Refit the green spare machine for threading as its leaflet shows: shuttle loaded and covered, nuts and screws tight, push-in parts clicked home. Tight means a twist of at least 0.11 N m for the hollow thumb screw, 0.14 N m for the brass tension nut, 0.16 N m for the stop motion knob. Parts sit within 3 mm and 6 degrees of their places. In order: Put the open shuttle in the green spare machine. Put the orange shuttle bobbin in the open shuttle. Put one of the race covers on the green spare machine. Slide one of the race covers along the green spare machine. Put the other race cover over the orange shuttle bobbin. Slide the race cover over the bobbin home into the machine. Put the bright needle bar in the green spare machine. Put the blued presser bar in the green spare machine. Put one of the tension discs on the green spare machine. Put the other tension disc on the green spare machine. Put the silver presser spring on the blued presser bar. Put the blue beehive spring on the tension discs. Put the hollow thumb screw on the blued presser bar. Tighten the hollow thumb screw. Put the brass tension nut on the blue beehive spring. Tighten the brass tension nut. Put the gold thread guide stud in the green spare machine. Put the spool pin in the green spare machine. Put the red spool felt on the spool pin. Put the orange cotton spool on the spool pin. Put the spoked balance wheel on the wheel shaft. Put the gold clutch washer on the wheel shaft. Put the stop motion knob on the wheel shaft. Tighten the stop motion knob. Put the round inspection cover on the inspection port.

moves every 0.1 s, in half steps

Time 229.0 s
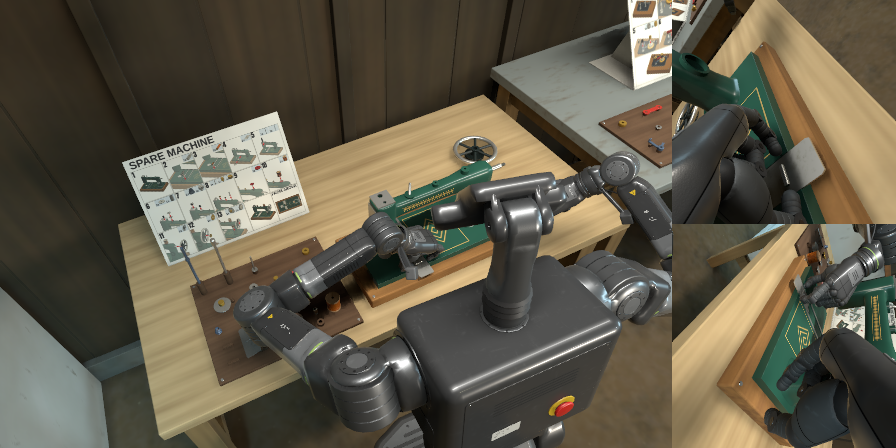C548 R601734455479586546409499459010t515529624i515564625m506543575r490540566l478539559e665725387 L529750436496599515409503460024t517481607i517428608m506455564r490458557l479459552e442717381

Lt499505500i499493499m500500502r500501501l500500501
Lt499503500m500501505r500501502l500500503
Li499497500m500500506r500502506l500501503
Lm500500506
Li500501500m500500505r500501504l500500502
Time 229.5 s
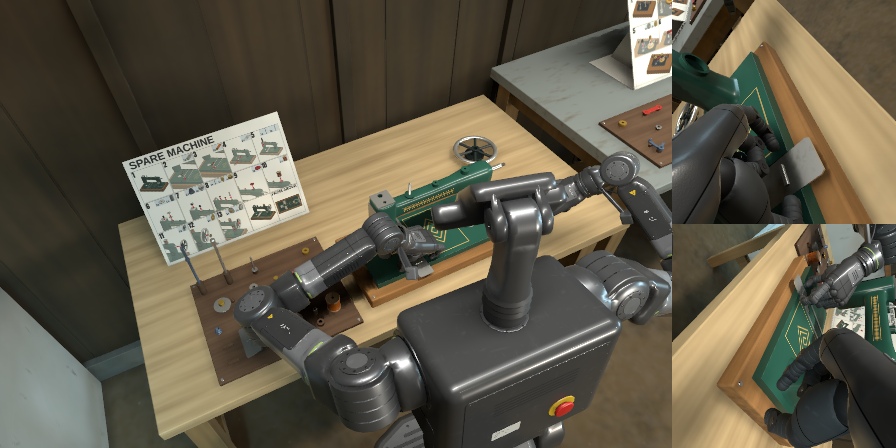C548 R601734455479586546409499459010t515529624i515564625m506543575r490540566l478539559e665725387 L529750436496599515409503460030t516484607i516422608m506456570r490460562l479460555e442717381

L498494498m500501504r500500503l500500502
L498490498
L498482500r500500502l500500502
L500480500
L500484498l500501502
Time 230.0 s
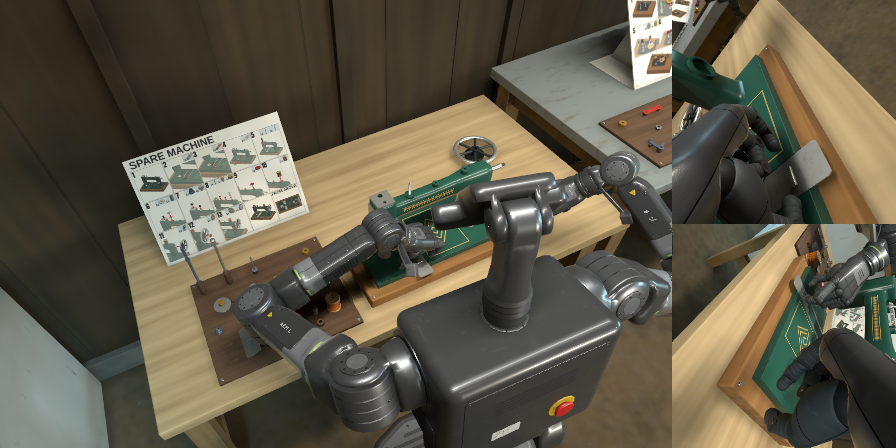C548 R601734455479586546409499459010t515529624i515564625m506543575r490540566l478539559e665725387 L529748436496599515409503460029t516484607i516423608m506457574r490460565l478460558e442716382

hold
hold
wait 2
L500492498512500505500
L502484496523500511500
L502480494529498514500
